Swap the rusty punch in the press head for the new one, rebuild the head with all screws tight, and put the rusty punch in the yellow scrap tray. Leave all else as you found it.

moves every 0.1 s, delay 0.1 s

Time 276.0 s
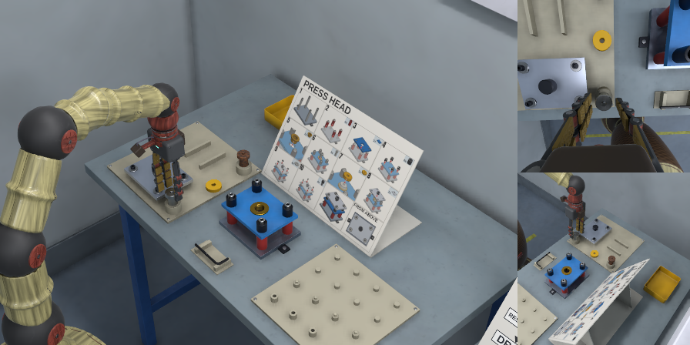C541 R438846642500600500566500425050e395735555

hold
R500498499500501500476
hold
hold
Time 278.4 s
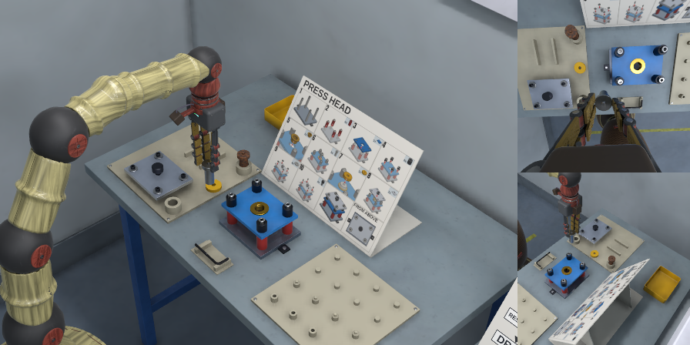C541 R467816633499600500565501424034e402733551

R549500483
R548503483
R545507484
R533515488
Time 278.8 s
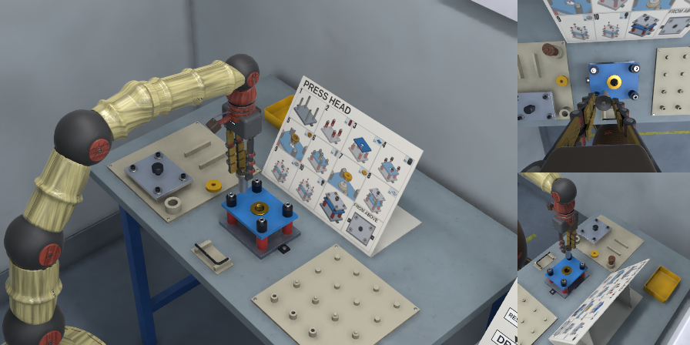C541 R488817627499600500565501424034e412736553

R519521493
R506520497
R499514499
R498506500
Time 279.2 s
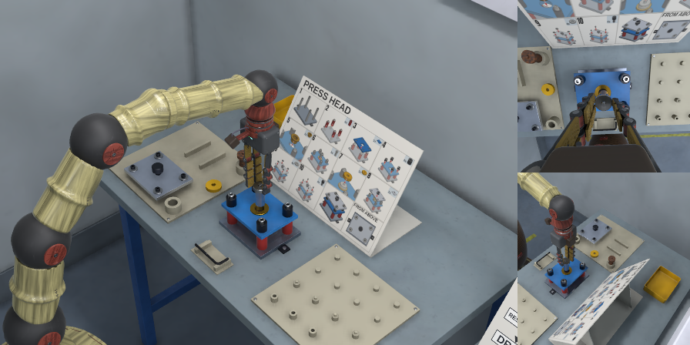C541 R496826625500600500565500424034e418740555

hold
hold
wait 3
R498498500
hold
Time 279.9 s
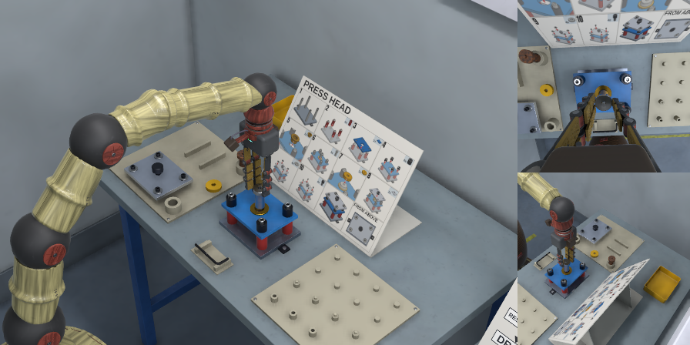C541 R495827625500600500565500424034e418740555

R499497500
hold
hold
R499498499
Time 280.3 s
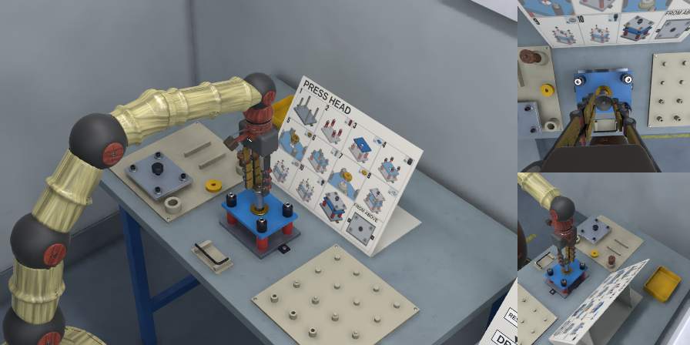C541 R495827625500600500565500424034e418740555

R499499499
R499501499
R499502499
R499503499
R499503499
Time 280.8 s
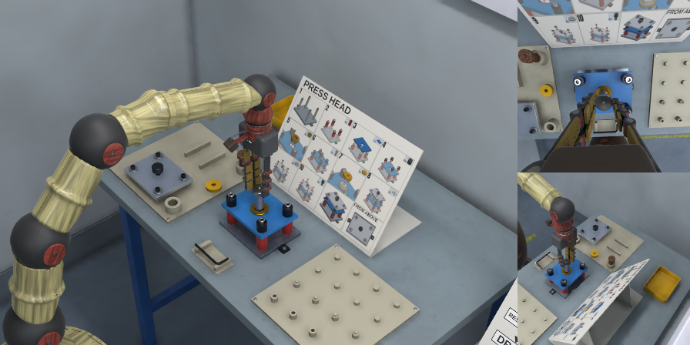C541 R495829625500600500565500424034e418740556

R499503499
R499503499
R499503499
R499503499
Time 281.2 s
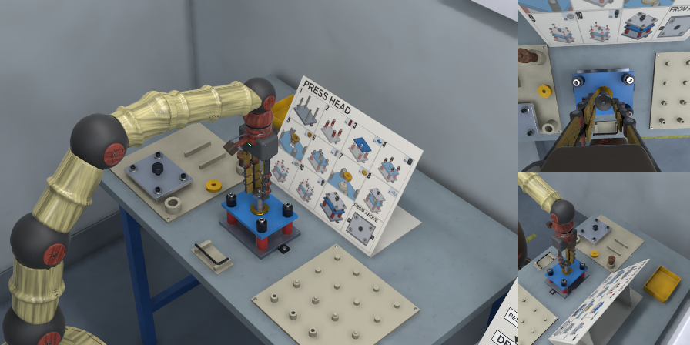C541 R495831625500600500565500424034e419740556

R499503499
R499503499
R500503499
R500503499
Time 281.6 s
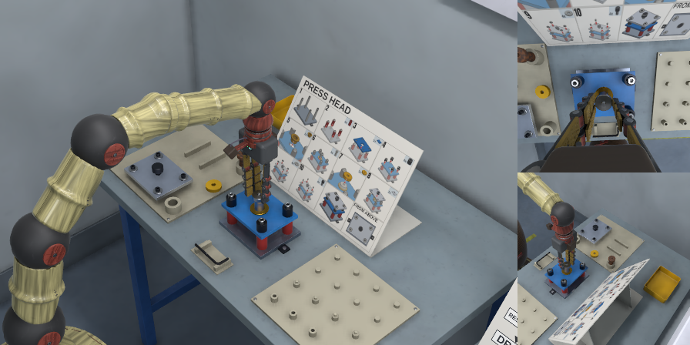C541 R495833625500600500565500424034e419741556

R499503499
R499503499
R499503499
R499503499
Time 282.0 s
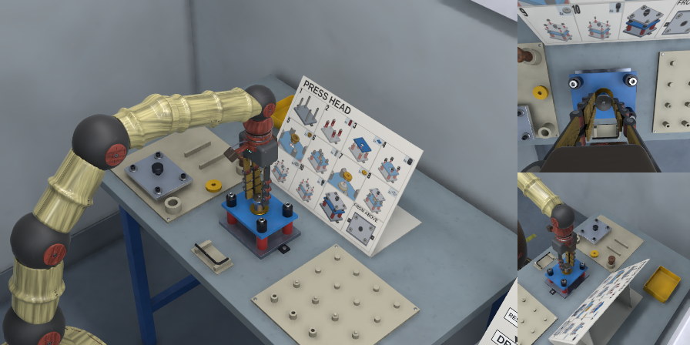C541 R495836625500600500565500424034e419741556

R499503499
R499503499
R499503499
R500503499
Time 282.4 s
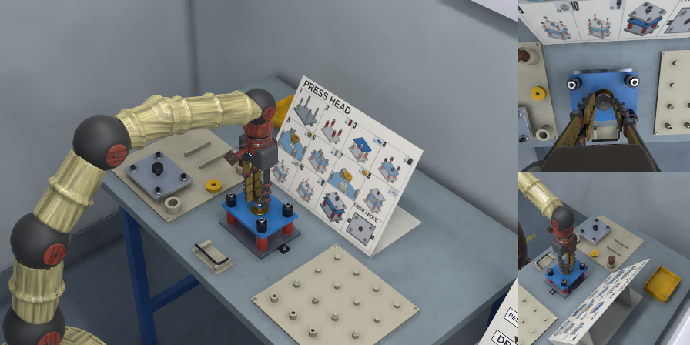C541 R495838625500600500565500424034e420742557

R500503499
R499503499
R499502500
R499502500
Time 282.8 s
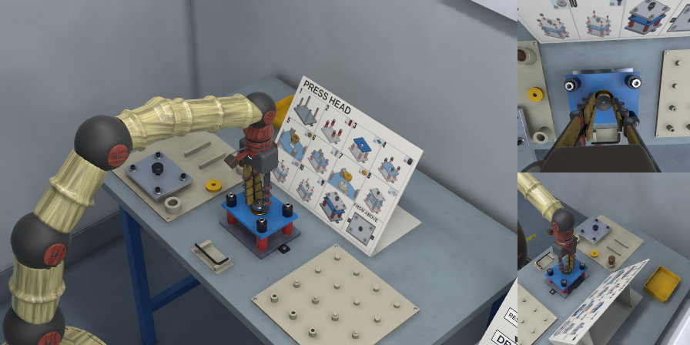C541 R495841625500600500565500424034e420742557

R499502499
hold
hold
R500500499500500500516
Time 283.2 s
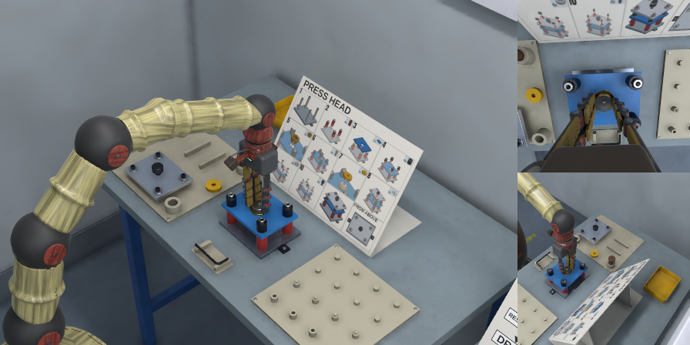C541 R495842625500600500565500424034e420742557

hold
R500499499
hold
R499498499
hold
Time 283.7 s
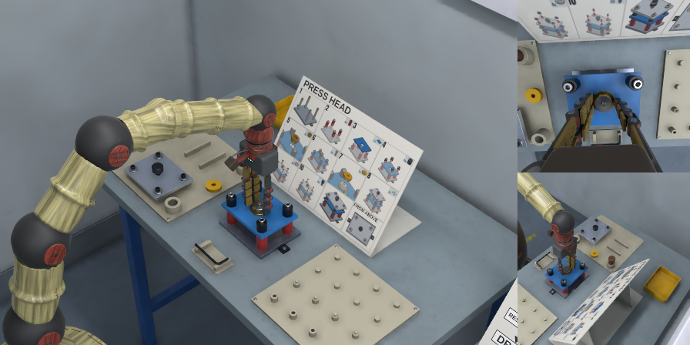C541 R495842625500600500565500424048e420743557

hold
hold
R499486500500500500508
R498474502
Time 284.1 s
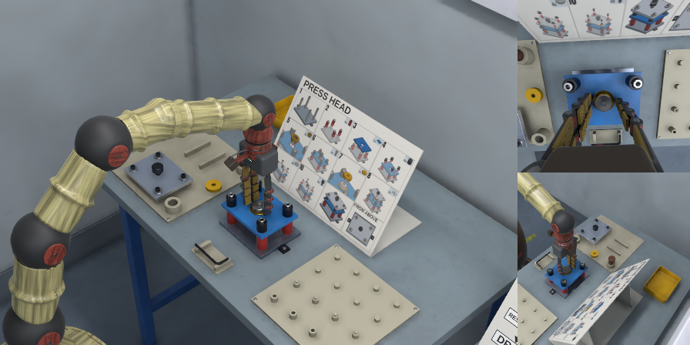C541 R495842625500600500565500424051e420742557

R489469512
R479475523
R472483534
R469491539
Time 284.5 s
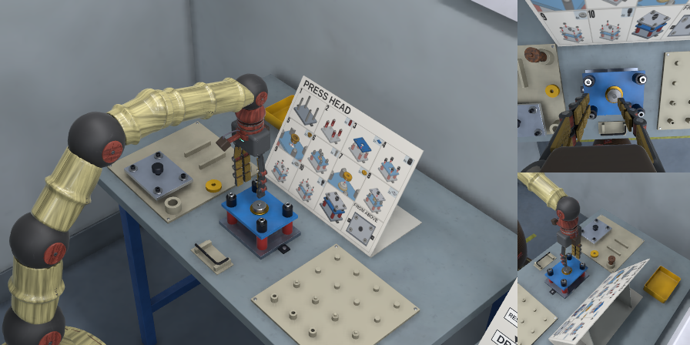C541 R489830632500600500565500424059e417740558

R467497540
R467501540
R468508538
R470515536
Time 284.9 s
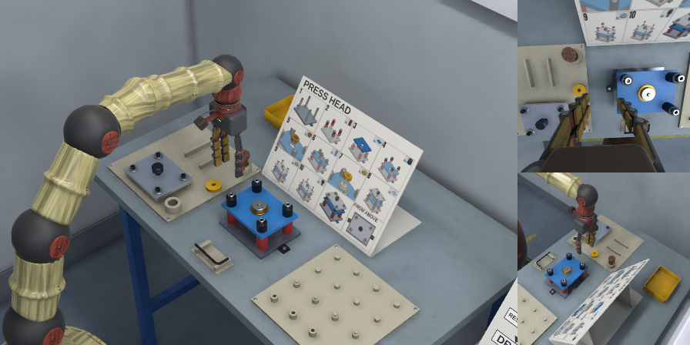C541 R474830650500600499565499424059e413742566

R474526531
R480535524
R488538514
R494534505
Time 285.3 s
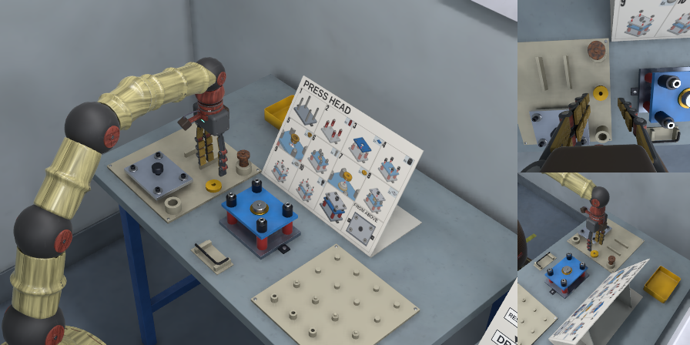C541 R464843663500600499565499424059e412747575

R498525500
R499517498
R500507499
hold
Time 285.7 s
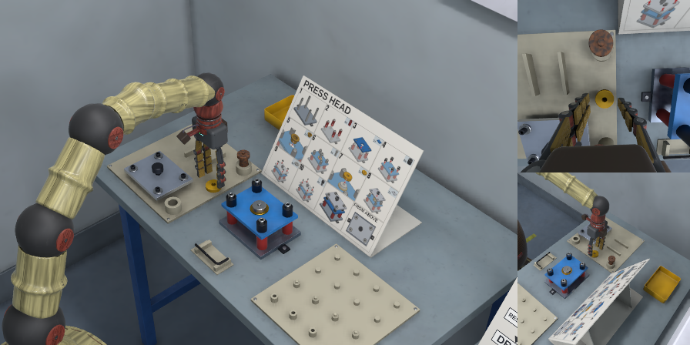C541 R463854664500600500565500424059e412750578

hold
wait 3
R501499498
hold
R501498498
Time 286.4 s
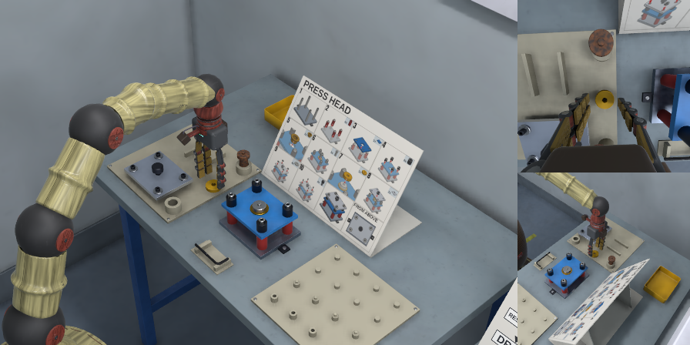C541 R463854664500600500565500424059e413750578

hold
hold
R500504498
R500509497
